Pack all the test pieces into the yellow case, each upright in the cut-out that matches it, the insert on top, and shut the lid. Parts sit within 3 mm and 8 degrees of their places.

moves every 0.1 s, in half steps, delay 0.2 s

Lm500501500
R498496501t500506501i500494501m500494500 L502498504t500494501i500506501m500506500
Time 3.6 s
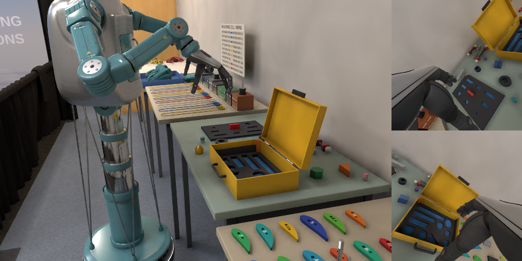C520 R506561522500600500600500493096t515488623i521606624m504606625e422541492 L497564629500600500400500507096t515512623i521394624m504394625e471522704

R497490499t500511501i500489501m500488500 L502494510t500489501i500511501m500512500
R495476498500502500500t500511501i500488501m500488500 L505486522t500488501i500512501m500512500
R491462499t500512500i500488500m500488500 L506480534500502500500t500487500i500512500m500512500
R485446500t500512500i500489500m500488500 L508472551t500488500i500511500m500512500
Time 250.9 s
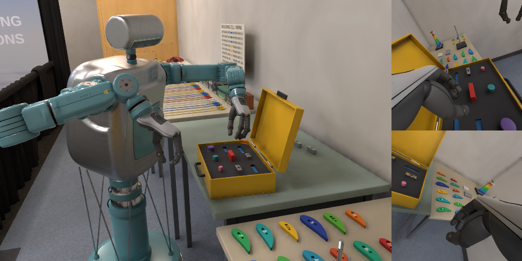C520 R473595457500600500591500459016t515531625i522562626m504562625e383560441 L527605535471594484452500587032t515476624i521430626m504430625e530565637

L529488603505470496500
L537492600505468496500
L544496597505468496500
L553500593505466496500
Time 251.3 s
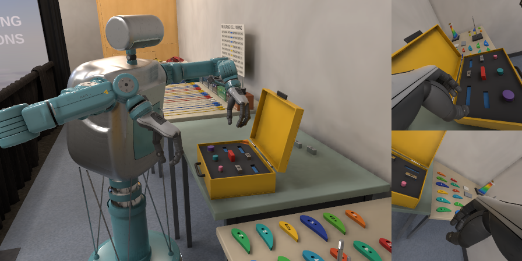C520 R473595457500600500591500459016t515531625i522562626m504562625e383560441 L530602554478596481436500577032t515477624i521430626m504430625e522562658

L562502587507464495500
L569504580507464495500
L576506568507464495500
L583508559509464496500e494494507
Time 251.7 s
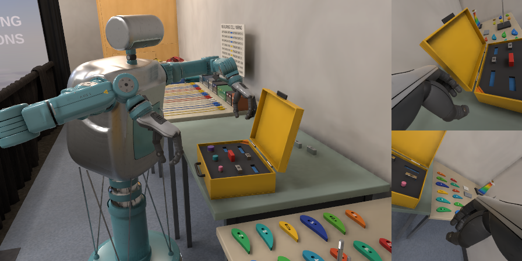C520 R473594457500600500591500459016t515531625i522562626m504562625e383560441 L542601577487597479417501556032t515477624i521430626m504430625e513562672

L591510547509464496500
L596512534509464496500
L600516517509464496500
L602518506510464498500
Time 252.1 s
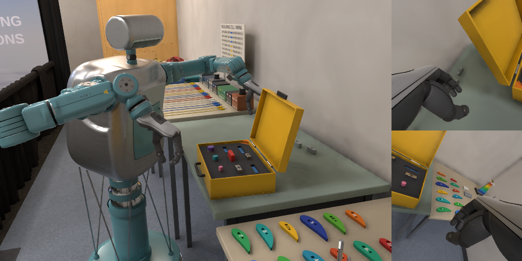C520 R473594457500600500591500459016t515531625i522562626m504562625e383560441 L560602590495598482406501533032t515477624i521430626m504430625e511561674

L602522490512464497500
L600526476513464499500e554500411
L590536461513466499500e552502396
L576544454513468499500e544510391
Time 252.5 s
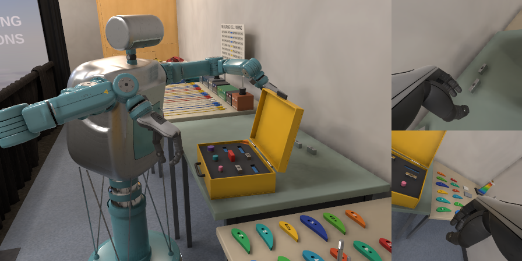C520 R473595457500600500591500459016t515531625i522562626m504562625e383560441 L579606593499599487401500510032t515477624i521430626m504430625e520563663

L552556453511474500500e534520398
L533564458509482501500e521524415
L516560470506490500500
L506550482504494498500
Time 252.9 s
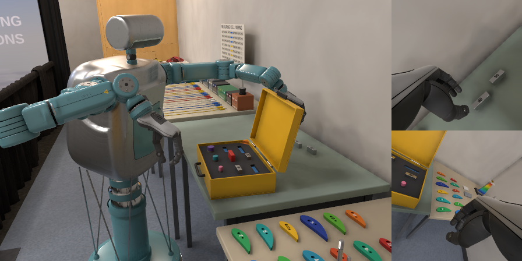C520 R473594457500600500591500459016t515531625i522562626m504562625e383560441 L597615584500600497401500484032t515477624i521430626m504430625e529564641

L501536491
L500524496
hold
hold
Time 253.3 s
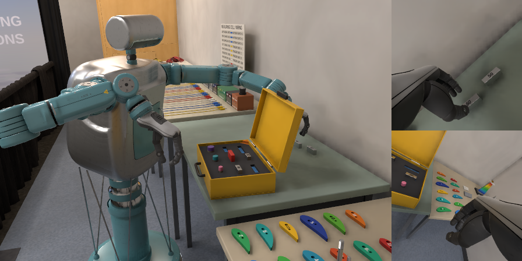C520 R473594457500600500591500459016t515531625i522562626m504562625e383560441 L600626580500600500402500478032t515477624i521430626m504430625e530569633

hold
L497512499500502500500t500495500i500506499m500504500
L497524499
L499530498i500505500m500504500
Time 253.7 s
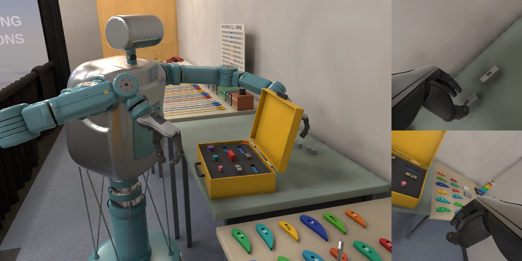C520 R473594457500600500591500459016t515531625i522562626m504562625e383560441 L600627580500600500402500478032t515477624i521430626m504430625e530570633

L500528500t500496500i500503500m500504500
L500522500i500503500m500504500
L500516500t500497500i500504500m500504500
Lt500497500i500504500m500504500
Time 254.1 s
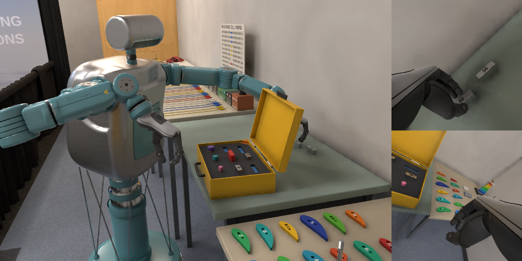C520 R473595457500600500591500459016t515531625i522562626m504562625e383560441 L599632580500600500402500479022t515472624i521436625m504434625e530572632

Lt500496500i500504500m500504500
Li500505500m500505500
Li500499500m500505500
Lt500497499i500502499m500500499
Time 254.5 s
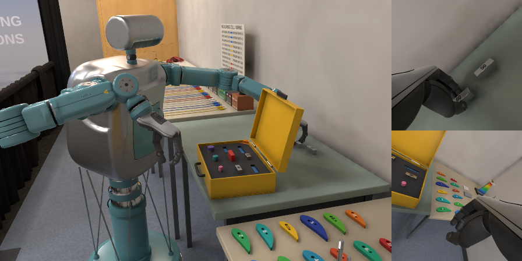C520 R473595457500600500591500459016t515531625i522562626m504562625e383560441 L600635580500600500402500479013t516468624i521440625m504440625e530573632

Lt500490497i500505498m500501499
Lt501485495i500509497m500503498
Lt501485495i499510497m500505498
hold
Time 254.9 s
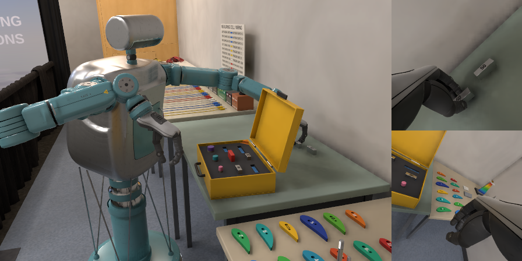C520 R473595457500600500591500459016t515531625i522562626m504562625e383560441 L599635580500600500402500479011t515466624i521441625m504441625e530573632

L500496500
L498490501498502501500
L495478504i500510496m501505498
L490466513500504500500
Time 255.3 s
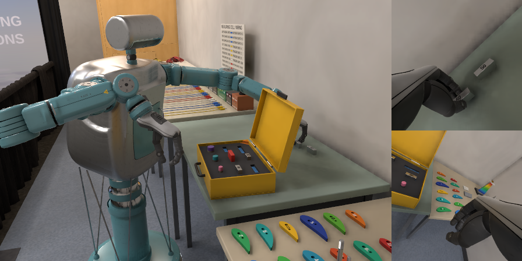C520 R473595457500600500591500459016t515531625i522562626m504562625e383560441 L599634580500600500402500479009t515466624i520442625m504441625e530573632

L482454525500508500500
L470446536498514501500e487468568
L454442545497518499500e479466585
L435444546499518498500e470472590
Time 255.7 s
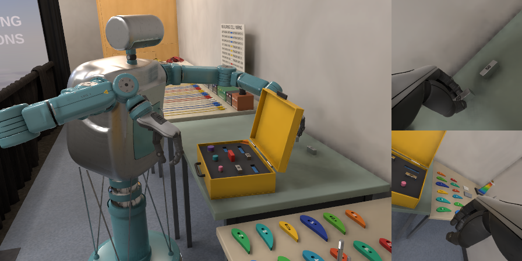C520 R473595457500600500591500459016t515531625i522562626m504562625e383560441 L596627584500600499401500484009t515466624i521442625m504441625e529570638

L419450540501518497500e465478584
L406456524506516498500
L398466503507512497500
L396478484507506495500
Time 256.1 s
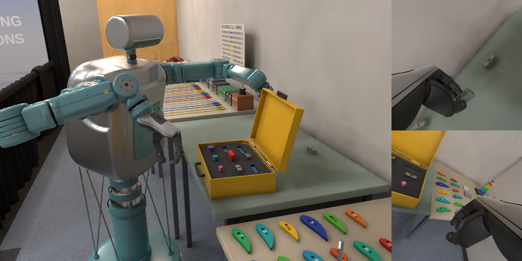C520 R473594457500600500591500459016t515531625i522562626m504562625e383560441 L582615592503600499400503497009t515466624i521442625m504441625e523564656

L398486466505504496500
L399492455506504498500e516492472
L403496443506502498500
L410498433504502498500
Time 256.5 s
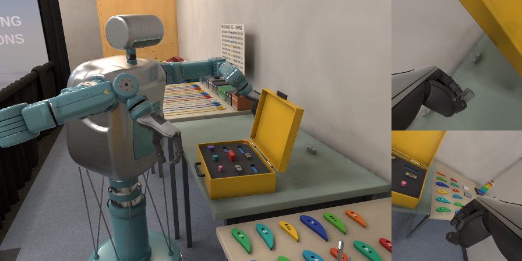C520 R473595457500600500591500459016t515531625i522562626m504562625e383560441 L560611588507600503400507502009t515466624i521442625m504441625e521563661

L418500426504502498500
L425502418e536496392
L433502411e529476380
L443502404500500500500e517454374
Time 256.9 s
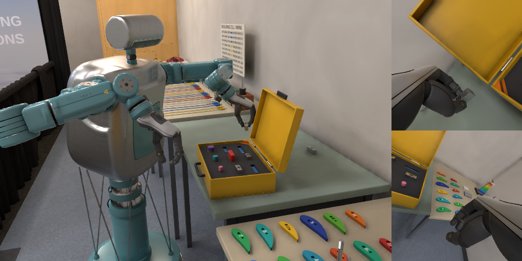C520 R473594457500600500591500459016t515531625i522562626m504562625e383560441 L542611575509599506400509504009t515466624i521442625m504441625e527563648

L454502400499498498500t503486496e502440369
L468502396499496498500e490442370
L482500393499496498500e478448379
L494498392499494498500e471468388
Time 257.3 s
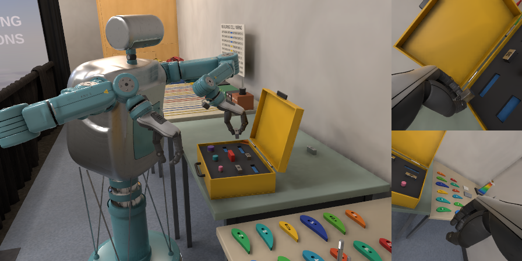C520 R473594457500600500591500459016t515531625i522562626m504562625e383560441 L532611557510599506401509504009t515466624i521442625m504441625e531555621

L503496393497494497500e467490399
L512498393497492497500
L520500392496492495500e466534412
L526502394496492495500e465554419
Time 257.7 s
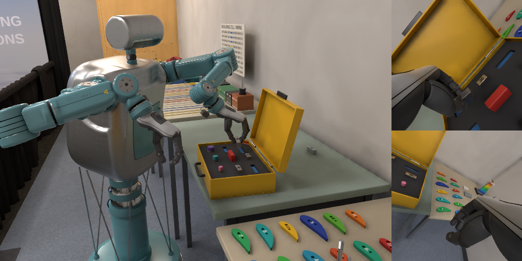C520 R473594457500600500591500459016t515531625i522562626m504562625e383560441 L530611531511599506401511498009t516466624i521442625m504442625e525548597

L529502402498492494500e459566422
L527504413498492496500t501485495i499509497e452560431
L525512429498494496500e451544438
L521516446498496496500
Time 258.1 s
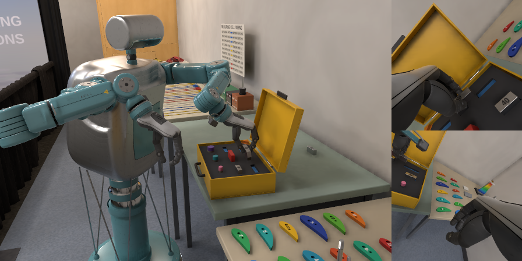C520 R473595457500600500591500459016t515531625i522562626m504562625e383560441 L535612509514599506401514491009t516466624i521442625m504442625e517557578

L515516463498498496500
L509514481
L506512493
hold
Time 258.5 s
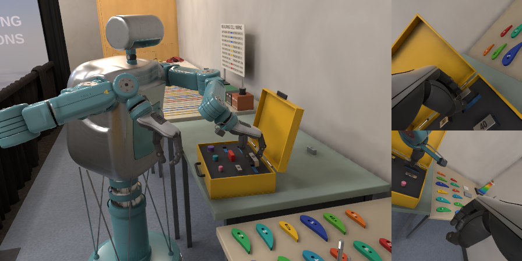C520 R473595457500600500591500459016t515531625i522562626m504562625e383560441 L539614499515599506402515488009t516466624i521442625m504442625e507564567

hold
hold
L502508504496504500500
L503518507493508499500e525518524
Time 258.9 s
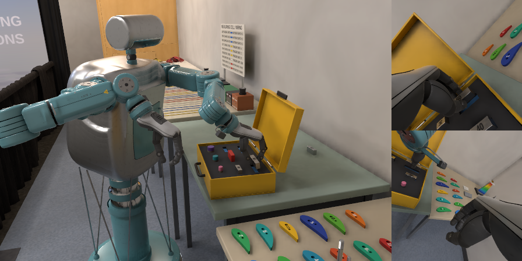C520 R473595457500600500591500459016t515531625i522562626m504562625e383560441 L539616498515599506402516488009t516466624i521442625m504442625e506565566

L503518507e519522520
L501512502498504501500e507518506
L500504494500502500500e496512495
L501500491e491510493
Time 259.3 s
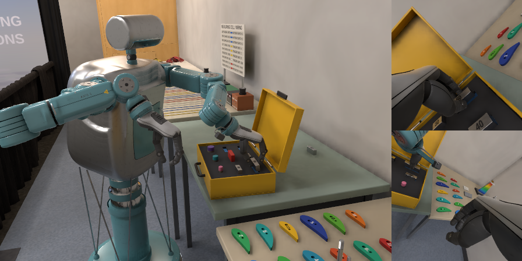C520 R473595457500600500591500459016t515531625i522562626m504562625e383560441 L540619499516599502402516492009t516466624i521442625m504442625e509568569

L500502494496500500500
L498502501493500499500
L494502502
L493502503498500501500
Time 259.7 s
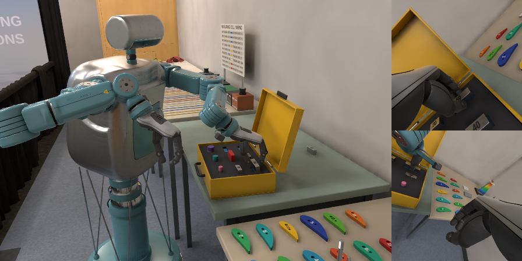C520 R473594457500600500591500459016t515531625i522562626m504562625e383560441 L540619498516599500402516492009t516466624i521442625m504442625e509570569

L496502502497500510500
L503502501496500517500
L504502500498500520500e508492508
L504502500498500520500
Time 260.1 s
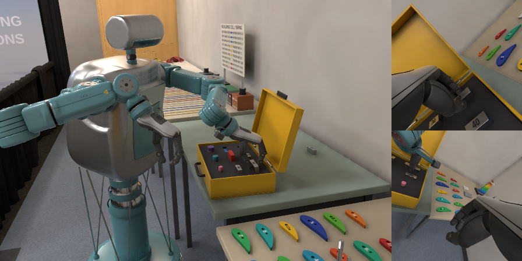C520 R473595457500600500591500459016t515531625i522562626m504562625e383560441 L539620498512599497401512491009t516466624i521442625m504442625e510570571

L504502500499500513500
L505502502
hold
L503498501
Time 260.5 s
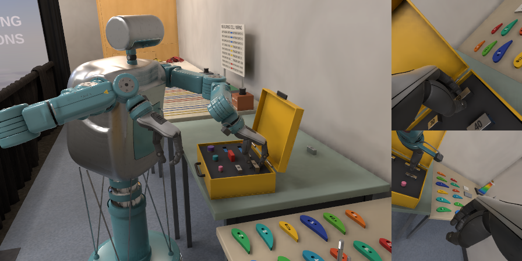C520 R473595457500600500591500459016t515531625i522562626m504562625e383560441 L540621498501600496400500491009t516465624i521441625m504441625e511570572

hold
hold
L500500500t500489496i500508497m500503498
L500502500t500496499i500503499m500501499
Lt500501500i500499500m500499500
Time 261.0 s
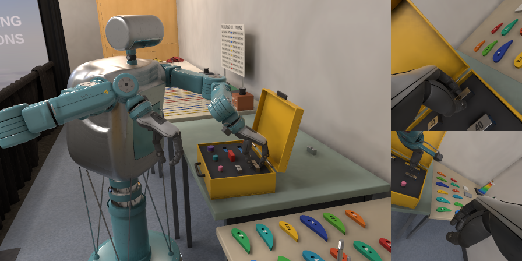C520 R473595457500600500591500459016t515531625i522562626m504562625e383560441 L540621499501600496400501491009t516466624i521441625m504441625e512570572

L500500500t500501500i500499500m500499500
Lt500502500i500498500m500498500
L500498500t500502500i500498500m500497500
L500492500t500506500i500493500m500494500
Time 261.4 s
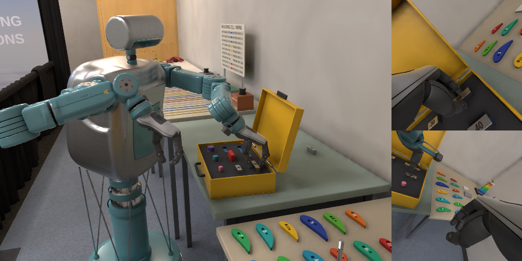C520 R473595457500600500591500459016t515531625i522562626m504562625e383560441 L540621499501600496400501491013t516467624i521440626m504440625e512570572

L499486503t500511500i500491500m500491500
L495478515t500507500
L492472529t499504500
L487474548
